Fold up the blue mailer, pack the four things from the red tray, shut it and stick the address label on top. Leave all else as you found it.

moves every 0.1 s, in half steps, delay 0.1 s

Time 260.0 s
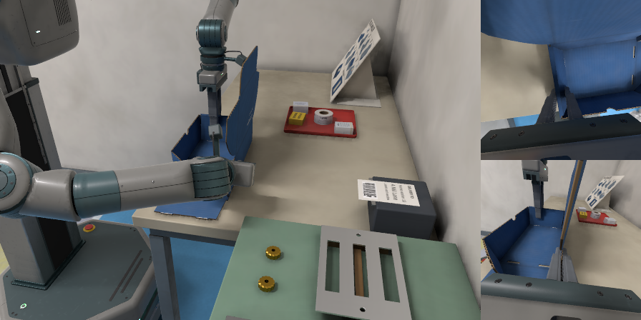C530 R495624461518542589598503479003e399591390 L479623515500600497479497402021e481532599

hold
hold
L498512510
L499506508
L498500506
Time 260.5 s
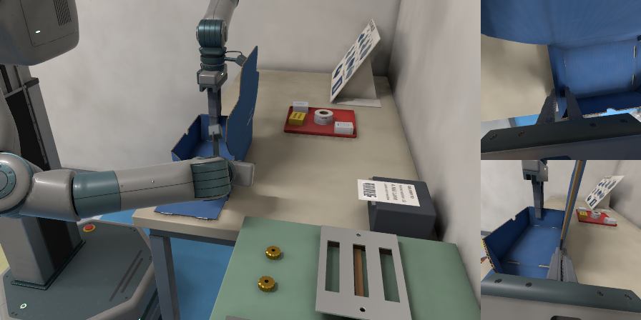C530 R495624461518542589598503479003e399591390 L479623515500600497479497402021e482532598

L498496506
L498494506
L498494506
L497496507
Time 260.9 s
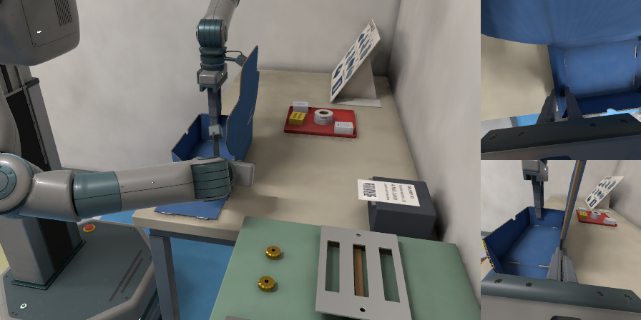C530 R495624461518541589598503479003e398592390 L479623515500600499479499402020e482532598

L499496508
hold
hold
hold
L496498499503498499506
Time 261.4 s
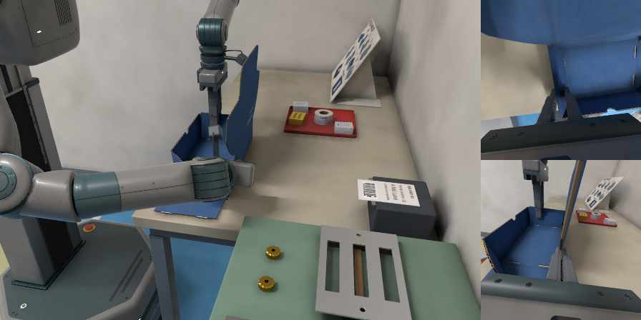C530 R495624461518541589598503479003e398592391 L479622515500600499479499402020e482531598

L496500494503498499514
L496500490502498501511
L496504490500500500500
L496506490500500500503
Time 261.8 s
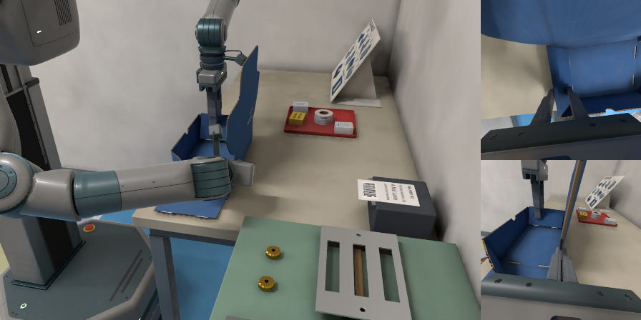C530 R495624461518542589598503479003e399591390 L479623514500600500479500402031e482532596

L497510492500500500508
L501514492
L505520493500500500503
L505522493
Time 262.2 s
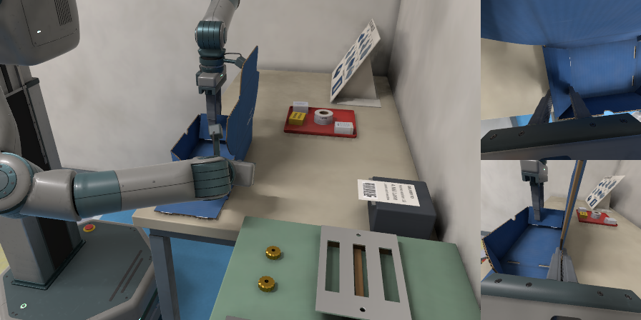C530 R495624461518542589598503479003e399591390 L479624513500600500479500402043e482533594

L504524495500500500497
L505520498
L506516500501500498490
L505512504
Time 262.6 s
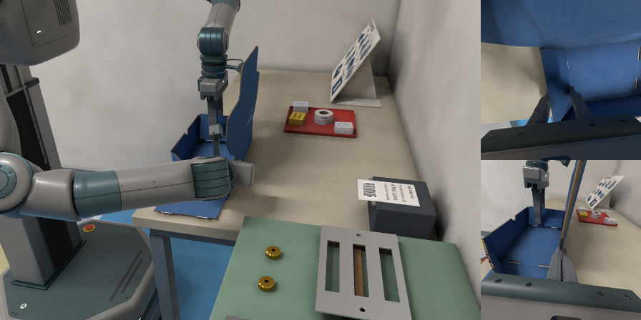C530 R495624461518542589598503479003e398592390 L480628512499600500479500402043e482536593

L504510506501500498490
L502506505498500499493
L501504509500500500490
L501500509500500500488
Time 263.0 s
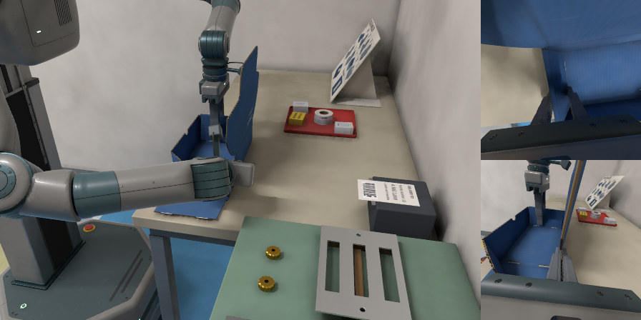C530 R495624461518542589598503479003e398591390 L481630513500600500479500402029e482536594

L500500511500500500490
L500500511502500501490
L501502513503500499490
L500502511503500499490
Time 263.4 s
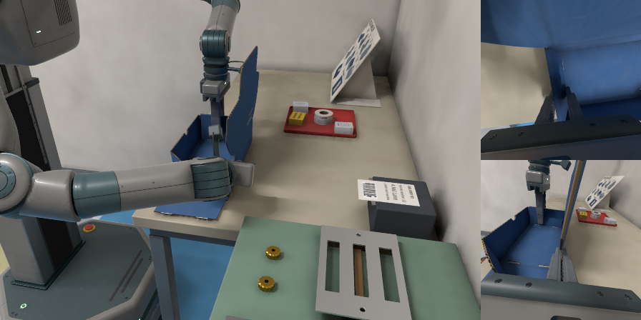C530 R495624461518542589598503479003e398591390 L481630514499600498479498402022e481536596

L501502513504500500490
L500502511504498500490
L499502508504498500491
L500502506504500500492
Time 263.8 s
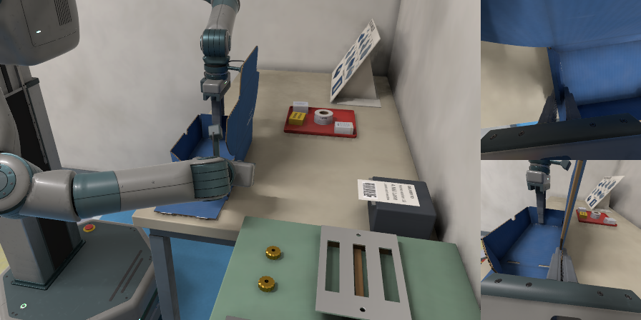C530 R495624461518542589598503479003e398592390 L481629515500600498479498402014e481536597

L499502504503500499493
L497502501500500500495
L497502501500500500495
hold
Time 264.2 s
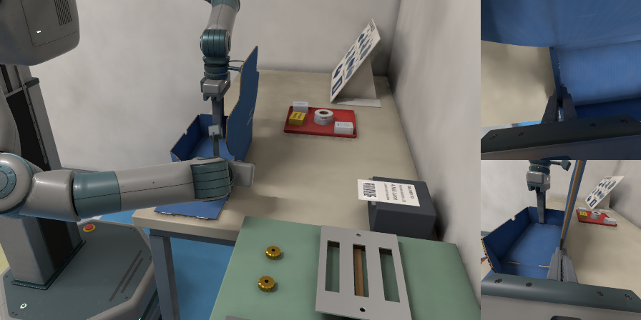C530 R495624461518542589598503479003e398592390 L481629516500600500479500402009e481536597

R499500502500500500522
hold
hold
hold
R499496497
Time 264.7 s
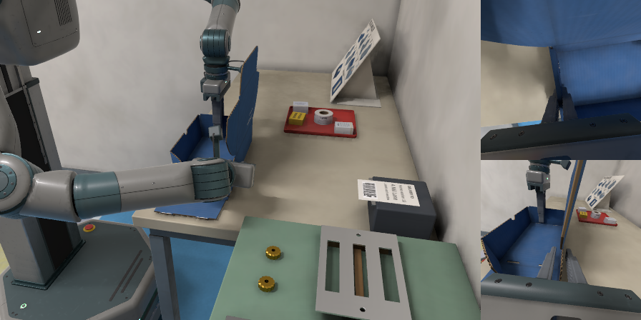C530 R495624461518542589598503479025e398592390 L481629516500600500479500402009e481536597

R492498482
R484498459
R476500430498500499504
R470500414
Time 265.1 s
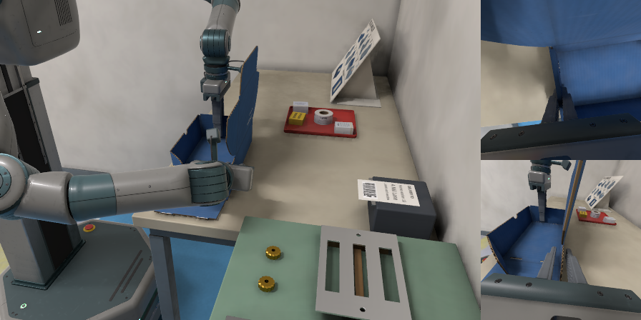C530 R493624455518542589598503479029e396591388 L481629516500600500479500402009e481536596

R469500423500500500497
R465500447
R458500481
R450498506
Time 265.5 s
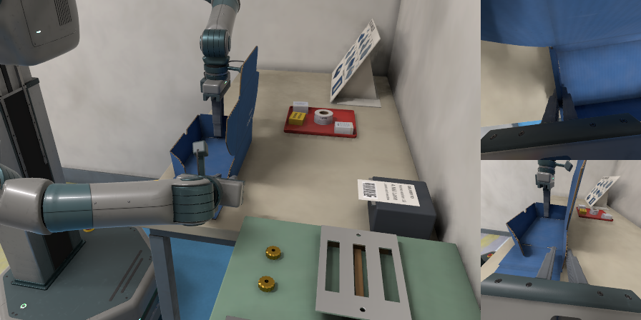C530 R487624444518542589598503479026e390589382 L481629516500600500479500402009e481536597

R451496521 L499502502
R453496531
R463496537
R469498544
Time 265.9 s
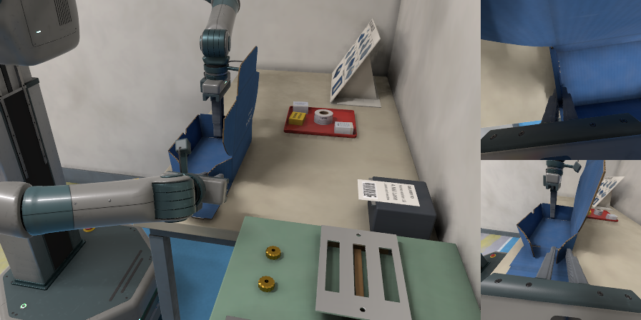C530 R479624448518542589598503479026e382590380 L481629516500600500478500403009e481536596

R481498548500498500500
R489498554
R501498556
R509500553
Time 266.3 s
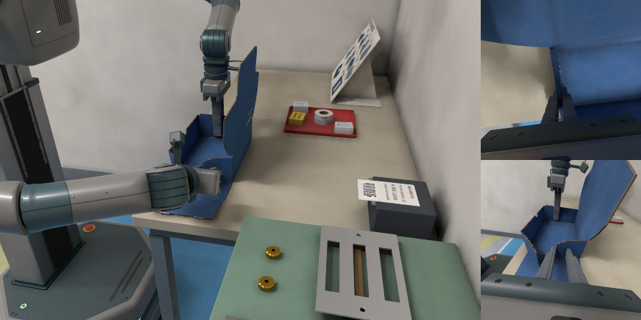C530 R477624456518542589598503479026e382592381 L481629516500600500478500402009e481536597

R515498547
R518498542
R523496535
R526498528
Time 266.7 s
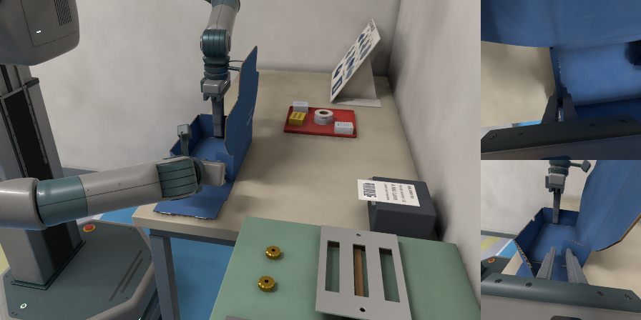C530 R480624464517542589598503480026e386593385 L481629516500600500479500402009e481536597

R529498520
R526498515
R518498509
hold
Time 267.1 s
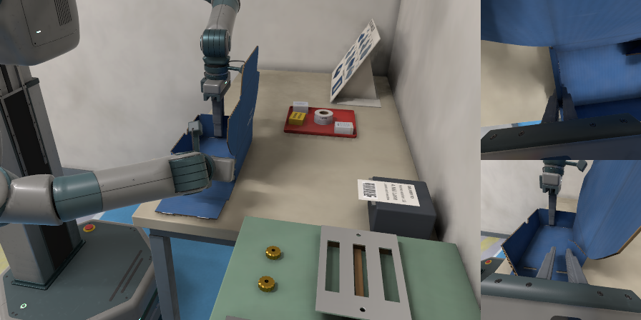C530 R485624467517542589598503480026e390594388 L482629516500600500479500402009e481536597

hold
hold
hold
hold
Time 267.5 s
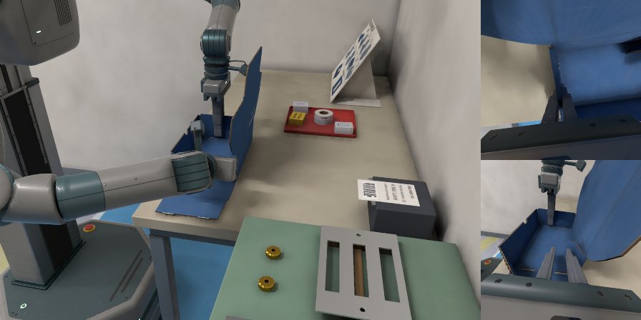C530 R485624467517542589598503480026e391594388 L482629516500600500479500402009e481536597

hold
R499498504
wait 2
R499500502
hold
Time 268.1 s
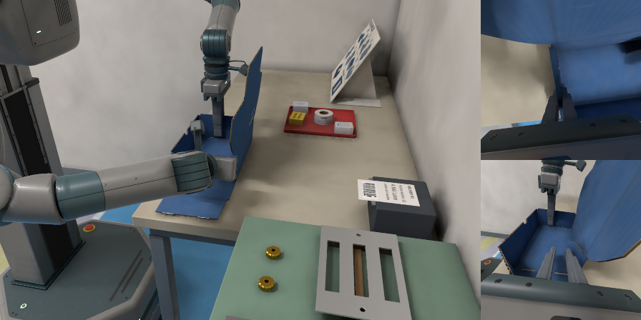C530 R485624467517542589598503480026e391594388 L482629516500600500479500402009e481536597

hold
hold
R486498497500500500496
R472498489500500500489
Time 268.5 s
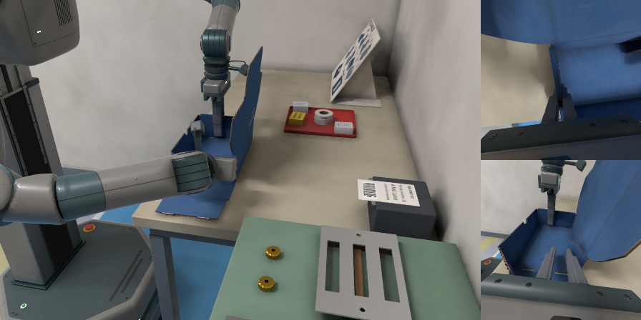C530 R485624467517542589598503480026e390594388 L482629516500600500479500402009e481536596

R461498478
R461498467500500500492
R467496454
R472498441500500500495
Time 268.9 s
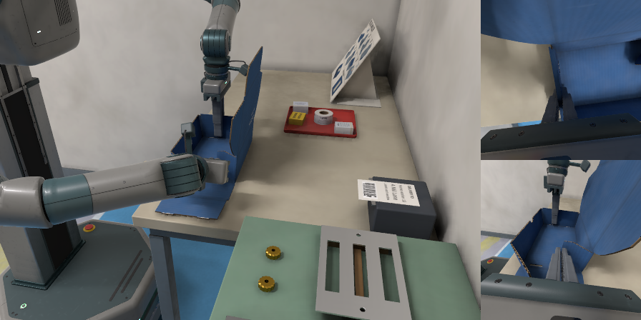C530 R479624463518542589598503479004e384593383 L481629516500600500479500402009e481536596

R475498434
R472500430
R463498436
R452500442
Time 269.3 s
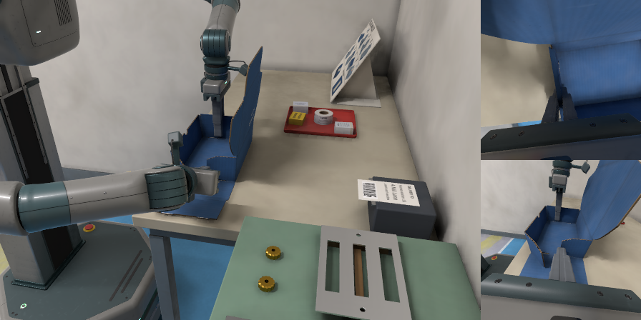C530 R475624451518542589598503479000e378590378 L481629516500600500479500402009e481536597

R441498463e448494475
R432498487 Le502498494
R435498521
R446496543
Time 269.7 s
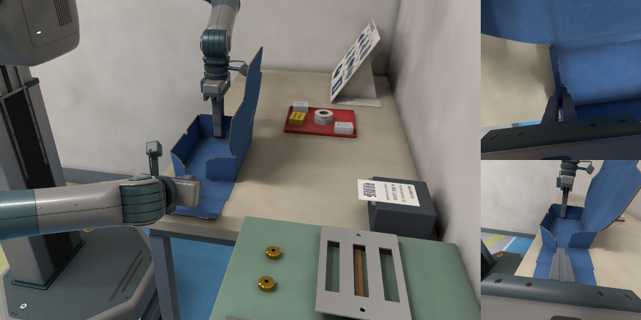C530 R465624445518542589598503479000e367588374 L481629516500600500479500402009e482535596

R466498540
R483498526 L500502500
hold
R499498504
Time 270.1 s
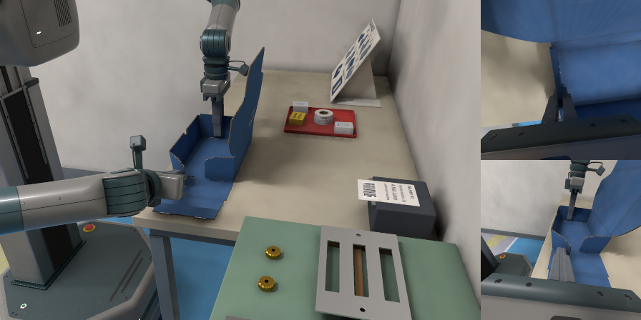C530 R459624450518542589598503479000e364589374 L481629516500600500479500402009e482535596

hold
R500498504
R516498513
R531498524
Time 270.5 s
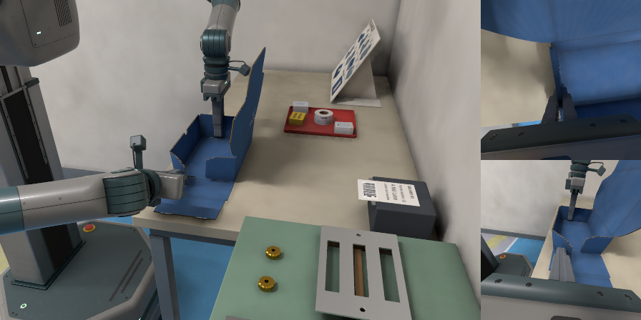C530 R459624451518542589598503479000e365589374 L481629516500600500479500402009e482535596

R539496537
R534496544
R526496547
R517496548
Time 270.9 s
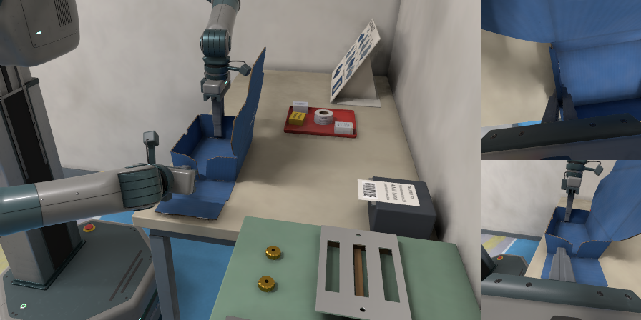C530 R466624457517542589598503480000e372592378 L481629515500600500479500402009e482535596

R509496547
R503498546
R495498543
R490500541
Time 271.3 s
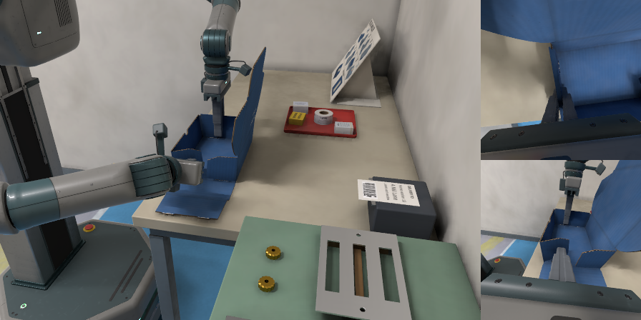C530 R467624465517542589598503480000e374594380 L482629516500600500479500402009e482535596

R482500538
R480500533
R485500522
hold
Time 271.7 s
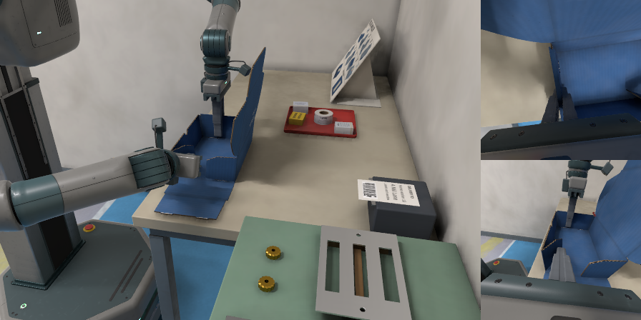C530 R465624471517542589598503479000e373595382 L481629516500600500479500402009e482535596

R497500503
hold
hold
hold
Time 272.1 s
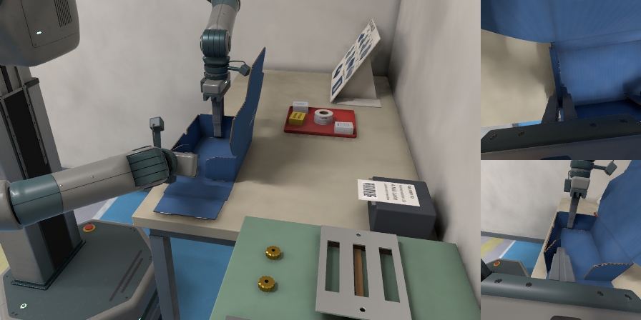C530 R464624471518542589598503479000e373595382 L481629516500600500479500402009e482535596

hold
hold
R507496488
R518496473
R521496453497498497500
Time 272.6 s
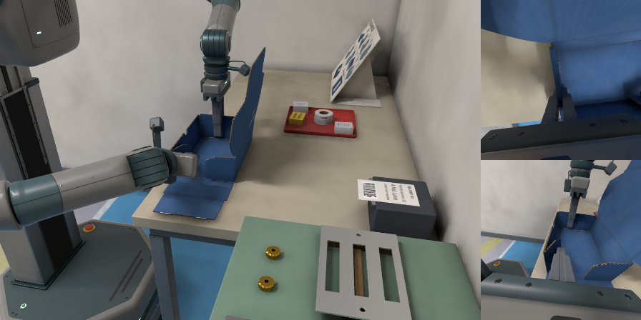C530 R465624470518542589598503479000e373595381 L481629515500600500478500402009e482535596

R516498440496496494500
R502496430492490484500
R492494428488484476500
R488492433484480470500
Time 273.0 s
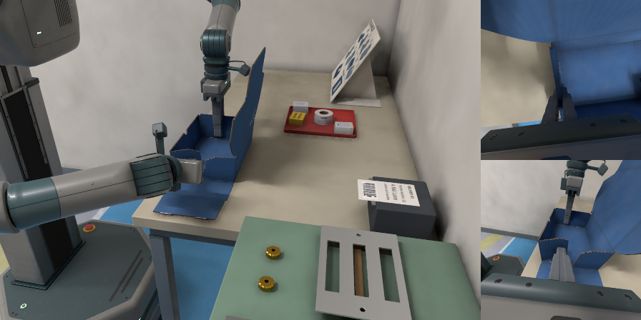C530 R467624459517544588598496483000e373591378 L481629515500600500479500402009e482535596

R488492439483478467500
R490490444482478465500
R491490447482476465500
R493492454482476465500
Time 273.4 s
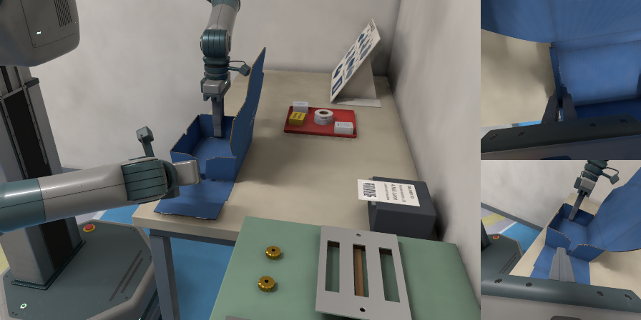C530 R466622448515549586597475497000e372587373 L481629515500600500479500402009e482535596

R493492458482476465500
R494494461482476465500
R494494461480476464500
R495496459480476464500
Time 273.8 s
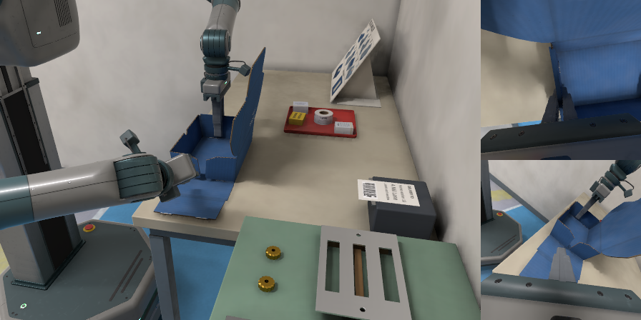C530 R465621440514555582588455515000e371584370 L481630515500600500479500402009e482535596

R495496459483478463500
R493498458483478463500
R493500458482476465500
R494500457480476464500
